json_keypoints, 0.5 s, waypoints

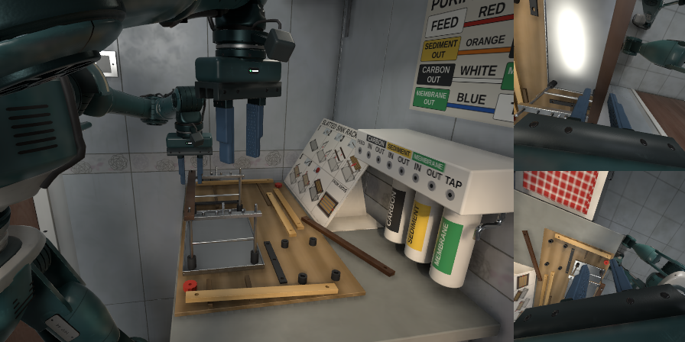R 421 -110 326, 1 0 -100, -78 -63 -1, 38. L 311 257 157, -1 8 -100, -100 -7 0, 32. Base. Camera 398 -526 432, 11 95 -31, 99 -10 3
{"right": {"points": [420.1, -110.9, 446.0, 443.4, -92.2, 326.2, 398.4, -128.8, 325.8]}, "left": {"points": [312.5, 247.5, 276.5, 285.6, 254.6, 156.9, 337.3, 258.5, 156.8]}, "base": [0.0, 0.0, 0.000]}

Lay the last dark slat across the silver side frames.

{"right": {"points": [420.2, -111.0, 446.0, 443.5, -92.2, 326.2, 398.4, -128.8, 325.7]}, "left": {"points": [347.8, 245.7, 300.1, 324.0, 250.2, 179.7, 375.2, 258.4, 181.1]}, "base": [-0.2, 0.1, 0.000]}
